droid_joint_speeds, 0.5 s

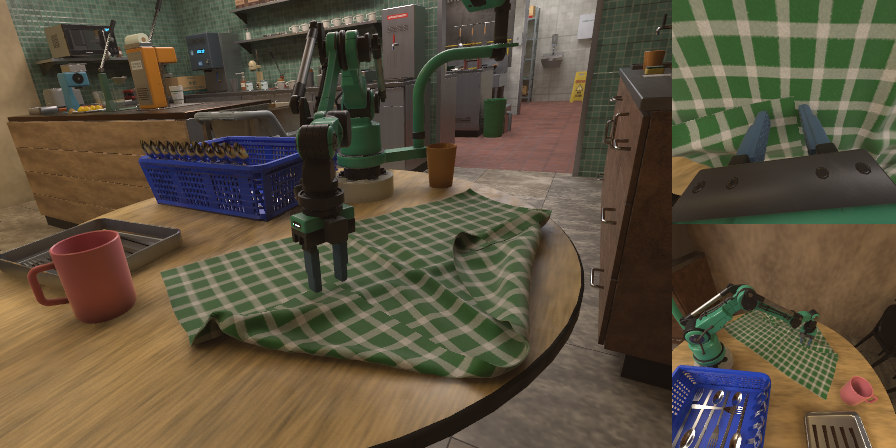R joints 22 58 123 -1 89 -47, 407 -169 22, 1 -1 -100, -42 91 -1, 32. Camera 868 -243 278, -91 18 -36, 22 97 -8

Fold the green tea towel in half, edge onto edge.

[0.00, 0.05, 0.04, 0.00, 0.00, 0.00, 0.71]
